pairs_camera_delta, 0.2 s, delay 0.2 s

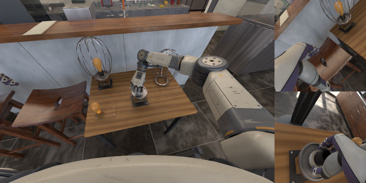R 18 -6 631, 0 63 78, -40 72 -57, 47, tips 15 14 124, 21 75 125, 4 76 125, -12 68 121, -27 71 109. L -501 12 334, 0 63 78, 2 78 -63, 96, tips 15 12 123, 21 -106 124, 4 -106 125, -13 -107 122, -28 -104 102. Base. Head -1 51. Camera 603, 0 -63 -78

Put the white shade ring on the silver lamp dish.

R: position x=-2 y=+2 z=+0 rotation rx=+0.2 ry=+28.5 rz=+35.7 grip=-15 thumb thumb_x=+2 thumb_y=+25 thumb_z=-5 index index_x=-1 index_y=-12 index_z=-2 middle middle_x=+0 middle_y=-10 middle_z=-2 ring ring_x=+0 ring_y=-1 ring_z=-1 little little_x=+0 little_y=+0 little_z=+0 | L: position x=+0 y=+0 z=+0 rotation rx=+0.0 ry=-0.1 rz=+0.0 | base forward=+0 left=+0 turn_left=+0.0
